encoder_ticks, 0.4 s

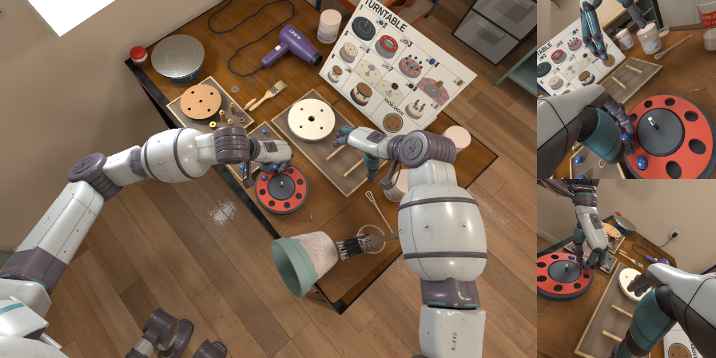R joints -50 137 88 72 117 -63 -44, 899 -215 904, 1 0 -100, 38 92 0, 119, tips 21 -14 151, 30 130 153, 6 130 154. L joints 94 28 -55 102 50 -78 24, 798 -13 805, 0 0 -100, -82 57 0, 13, tips 22 -40 153, 34 -71 155, 8 -76 154. Torso joints 281. Base. Camera 481 -184 1695, 29 18 -94, 51 -86 -1
1481,3604,3049,2872,3381,1330,1544,119,21,-14,151,30,130,153,6,130,154,3123,2372,1421,3209,2613,1159,2324,13,22,-40,153,34,-71,155,8,-76,154,281,0,0,2048

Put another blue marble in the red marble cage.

1481,3604,3049,2872,3381,1330,1545,119,22,-14,152,30,130,154,6,130,154,3123,2372,1421,3208,2613,1159,2324,26,22,-32,153,34,-82,155,8,-84,154,281,0,0,2048
